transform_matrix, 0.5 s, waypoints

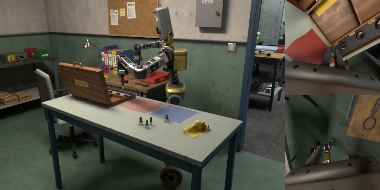R 359 -297 172, 1 1 -100, -9 -100 -1, 68. L 389 251 152, -1 0 -100, 21 -98 0, 13. Base. Camera -86 2175 680, 15 -94 -30, -99 -16 -1
right matrix: 0.996 -0.086 0.006 0.359 -0.086 -0.996 0.006 -0.297 0.005 -0.006 -1.000 0.172; gripper: 0.068
left matrix: 0.977 0.214 -0.006 0.389 0.214 -0.977 -0.005 0.251 -0.007 0.004 -1.000 0.152; gripper: 0.013
base: 0.000 0.000 0.000

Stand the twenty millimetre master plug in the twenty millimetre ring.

right matrix: 0.996 -0.086 0.005 0.359 -0.086 -0.996 0.006 -0.298 0.004 -0.007 -1.000 0.172
left matrix: 0.994 0.108 0.001 0.472 0.108 -0.994 -0.007 0.133 0.000 0.007 -1.000 0.143; gripper: 0.000
